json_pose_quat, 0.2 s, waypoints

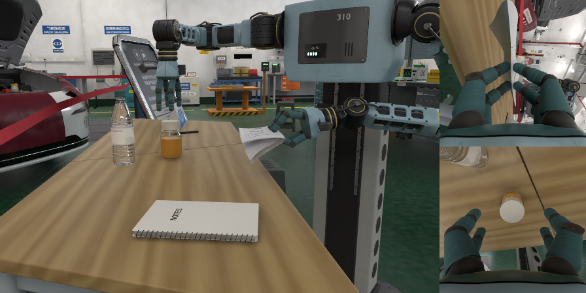R 322 -429 166, 0 0 -100, -84 -54 1, 100, tips 18 -59 131, 19 58 131, -19 58 131, -19 -58 131. L 278 -82 110, 66 -73 -20, 13 -15 98, 2, tips 18 7 128, 19 -11 130, -19 -9 129, -19 8 128. Camera 1150 407 276, -77 -60 -20, -61 79 -1
{"right": {"position": [0.322, -0.429, 0.166], "rotation": [0.003, 0.876, -0.482, 0.000], "gripper": 0.100, "thumb": [0.018, -0.059, 0.131], "index": [0.019, 0.058, 0.131], "middle": [-0.019, 0.058, 0.131], "ring": [-0.019, -0.058, 0.131]}, "left": {"position": [0.278, -0.082, 0.110], "rotation": [0.590, 0.723, 0.278, 0.229], "gripper": 0.002, "thumb": [0.018, 0.007, 0.128], "index": [0.019, -0.011, 0.130], "middle": [-0.019, -0.009, 0.129], "ring": [-0.019, 0.008, 0.128]}}

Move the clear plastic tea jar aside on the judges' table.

{"right": {"position": [0.322, -0.429, 0.160], "gripper": 0.099, "thumb": [0.018, -0.057, 0.131], "index": [0.019, 0.057, 0.131], "middle": [-0.019, 0.057, 0.131], "ring": [-0.019, -0.057, 0.131]}, "left": {"position": [0.277, -0.093, 0.110], "rotation": [0.589, 0.726, 0.274, 0.224], "gripper": 0.000, "thumb": [0.018, -0.001, 0.124], "index": [0.019, 0.007, 0.121], "middle": [-0.019, 0.007, 0.121], "ring": [-0.019, -0.007, 0.120]}}
